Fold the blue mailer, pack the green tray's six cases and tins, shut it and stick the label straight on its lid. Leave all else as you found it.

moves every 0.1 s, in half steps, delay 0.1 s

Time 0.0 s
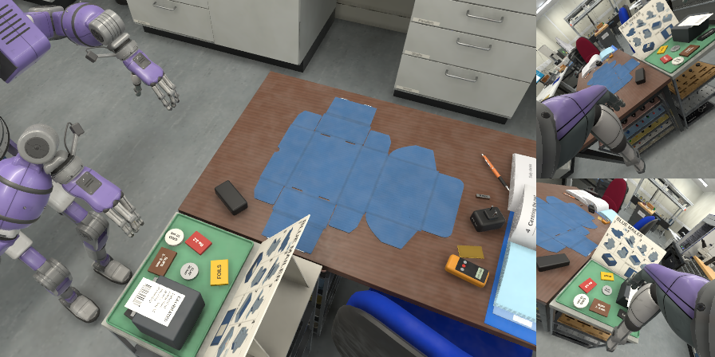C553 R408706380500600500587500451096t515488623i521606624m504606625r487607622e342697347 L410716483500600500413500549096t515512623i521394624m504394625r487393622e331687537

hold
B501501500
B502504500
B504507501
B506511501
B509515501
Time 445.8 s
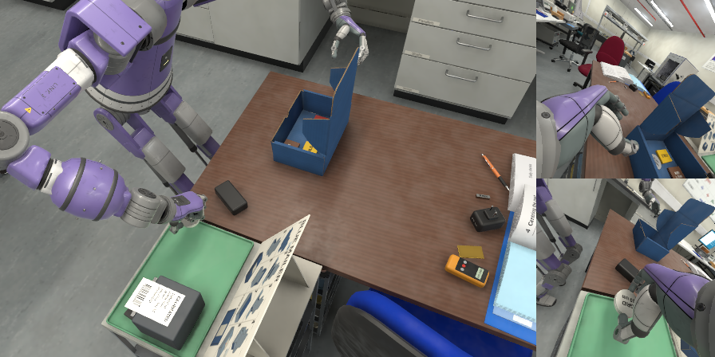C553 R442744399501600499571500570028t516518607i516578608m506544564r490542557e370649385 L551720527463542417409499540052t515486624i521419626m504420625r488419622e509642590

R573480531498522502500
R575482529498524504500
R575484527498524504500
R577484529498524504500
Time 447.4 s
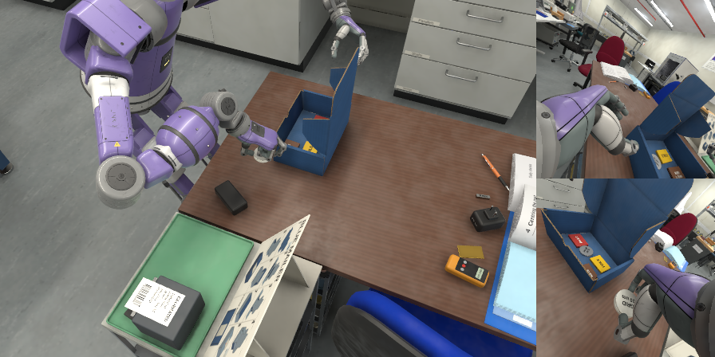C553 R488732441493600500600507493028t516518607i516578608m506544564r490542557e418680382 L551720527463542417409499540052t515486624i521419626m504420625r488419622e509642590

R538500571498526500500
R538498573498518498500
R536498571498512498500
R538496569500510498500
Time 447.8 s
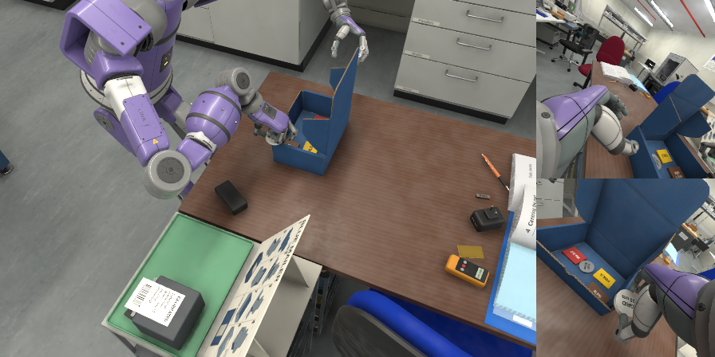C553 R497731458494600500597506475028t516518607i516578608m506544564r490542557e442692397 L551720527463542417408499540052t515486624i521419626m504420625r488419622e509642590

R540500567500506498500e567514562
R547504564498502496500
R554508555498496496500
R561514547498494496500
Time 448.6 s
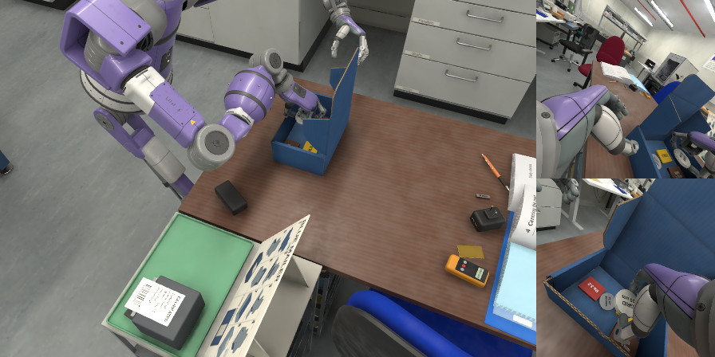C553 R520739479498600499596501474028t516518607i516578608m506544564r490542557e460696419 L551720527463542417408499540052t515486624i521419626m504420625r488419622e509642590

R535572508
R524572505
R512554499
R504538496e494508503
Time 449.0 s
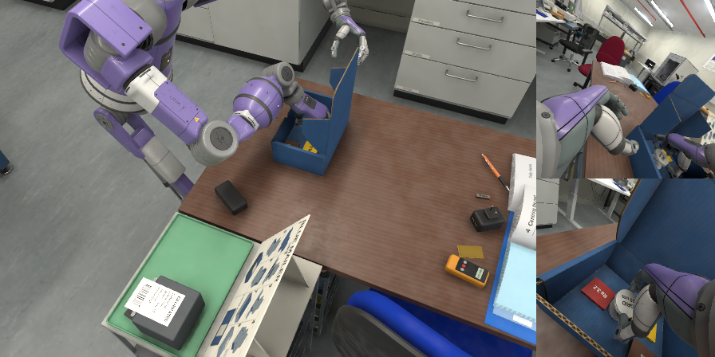C553 R526752480499600499596500472028t516518607i516578608m506544564r490542557e460700424 L551720527463542417408499540052t515486624i521419626m504420625r488419622e509642590

R500526496
R498518498
hold
hold
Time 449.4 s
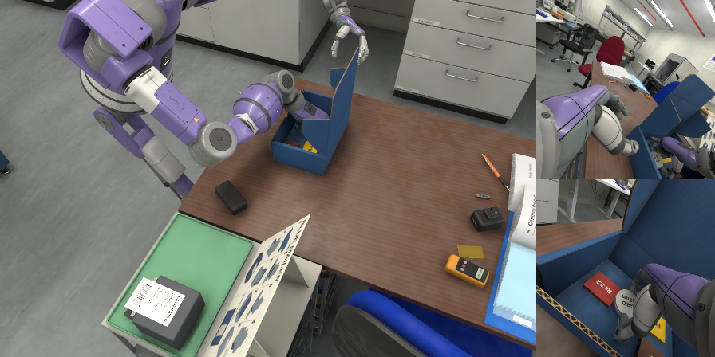C553 R526756480500600499596500472028t516518607i516578608m506544564r490542557e459701424 L551720527463542417408499540052t515486624i521419626m504420625r488419622e509642590

R500502498
hold
R500502500t500502500i501496499
R500500500t500501500i500498500
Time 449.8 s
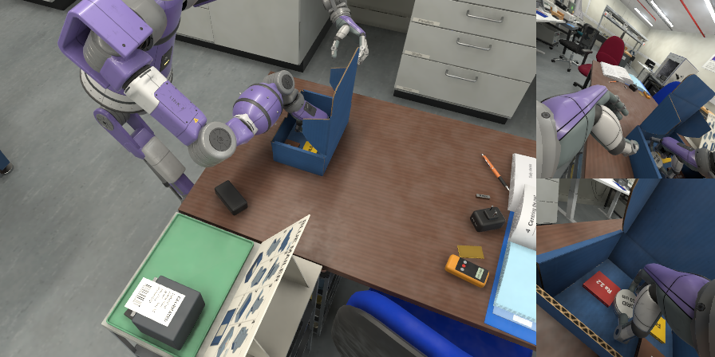C553 R526756479500600499596500472028t516518607i516578608m506544564r490542557e459701424 L551720527463542417409499540052t515486624i521419626m504420625r488419622e509642590

R500498502t500499500i500501500
Rt500499500i500502501
R500496502t499498500i499502502
R500492500t499497502i499502504
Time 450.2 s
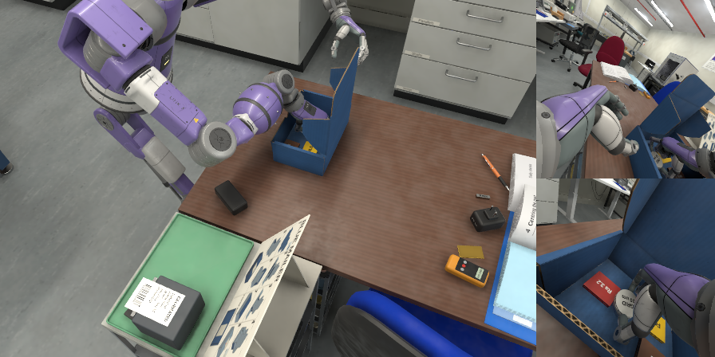C553 R526756480500600499596500472031t516516607i516580609m506544564r490542557e459701424 L551720527463542417409499540052t515486624i521419626m504420625r488419622e509642590

R500488500t499494507i499504507m500500502r500499501
Ri500503504m500499505r500498505
Rt500497504i500501502m500500506r500498506
Rm500500506r500499506
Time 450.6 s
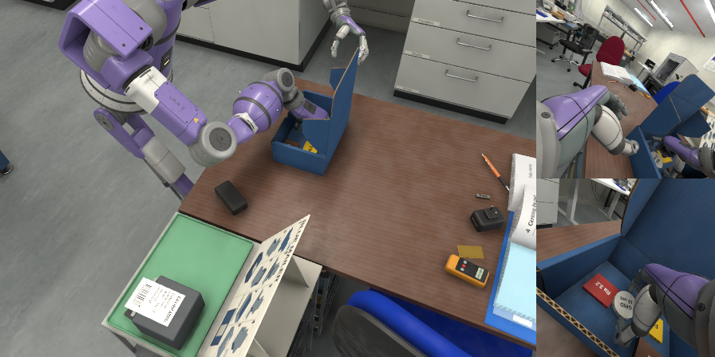C553 R526754480500600499596500472038t515511613i515584614m506544568r490541560e459700424 L551720527463542417409499540052t515486624i521419626m504420625r488419622e509642590

Rm500500505r500500504
R500492500
R496458498m500500502
R487422492r500500501e511472477
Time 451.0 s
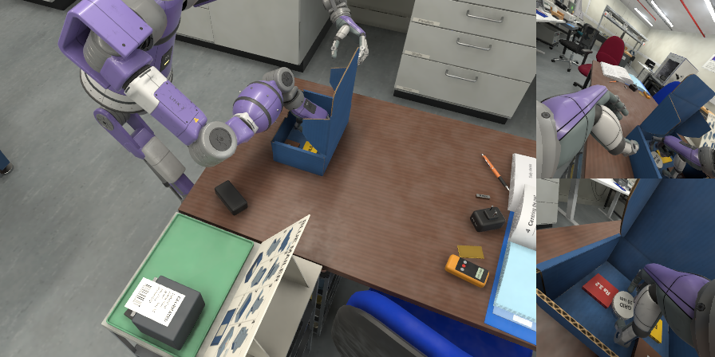C553 R525753480500600499596500472038t515511613i515583614m506543573r490540565e459700424 L551720527463542417409499540052t515486624i521419626m504420625r488419622e509642590

R469410488500498502500
R450420484500496504500
R432440476502498504500
R424460465501500506500e470490448
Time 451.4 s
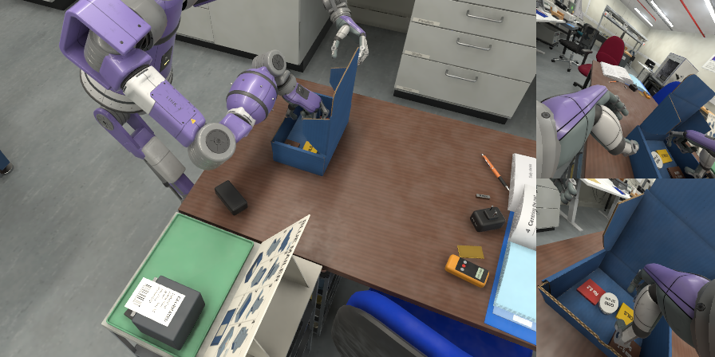C553 R518736477499600499597501474038t515511613i515583614m506544574r490540566e460695418 L551720527463541417409499540052t515486624i521419626m504420625r488419622e509642590

R421480450501504506500
R425490439501506506500
R434498426501500506500
R447500417499494506500e427474423
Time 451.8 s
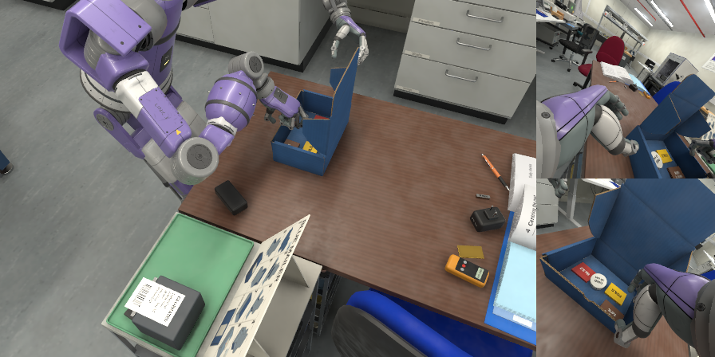C553 R502732466496600501596504472038t515511613i515583614m506544574r490540566e451694406 L551720527463541417409499540052t515486624i521419626m504420625r488419622e509642590

R456500414500490504500
R456500416502494504500
R456502416504510502500
R459502419502524500500e422474459
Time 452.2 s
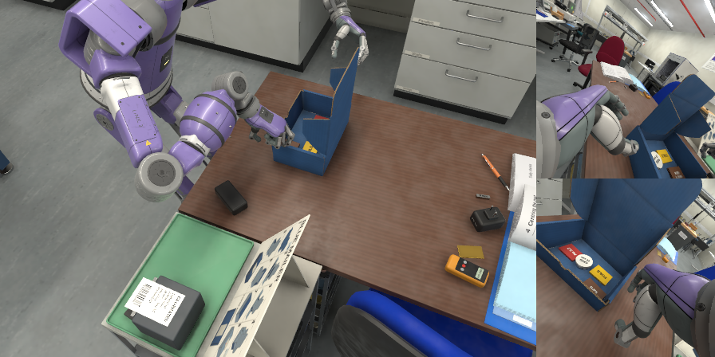C553 R492732449493600501597507476038t515511613i515583614m506544574r490540566e434689391 L551720527463541417409499540052t515486624i521419626m504420625r488419622e509642590

R476504451502520500500
R492502481500510500500
hold
hold
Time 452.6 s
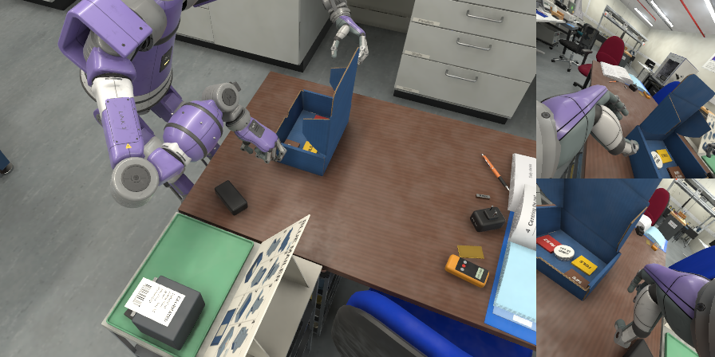C553 R488732440494600503593507465038t515511613i515583614m506544574r490540566e423685386 L551720527463542417409499540052t515486624i521419626m504420625r488419622e509642590

R480504467502514498500t500498503i500503504
R462508433504530498500t500494509i500505511
R451510418504536498500t499489510i500512510
R455512418504536498500t498487508i500513506e422460479
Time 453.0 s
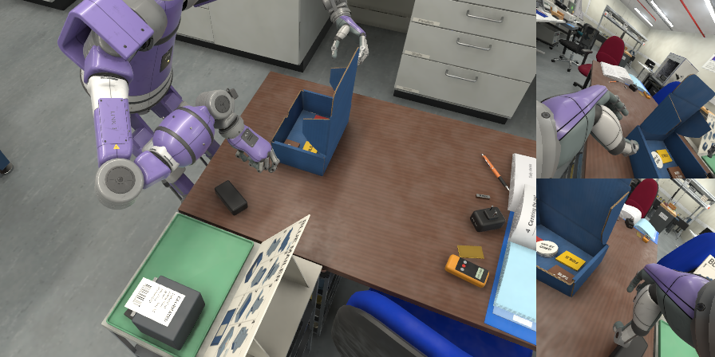C553 R483733431495600506588507453045t515506619i515588622m506544574r490540566e416683383 L551720527463542417409499540052t515486624i521419626m504420625r488419622e509642590

R457512416504538498500t501491503
R459512417502538496500t503494501
R455514424500538496500t501497500i500501500
R453514436501536494500
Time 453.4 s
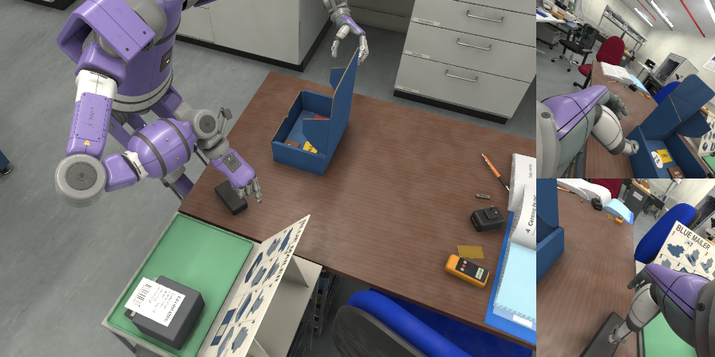C553 R473736412500600509570506429063t516494625i515600625m506544574r490540566e396673380 L551720527463542417409499540052t515486624i521419626m504420625r488419622e509642590

R450512446501536494500
R445510451499536494500
R437510456499538492500
R432512460499536492500
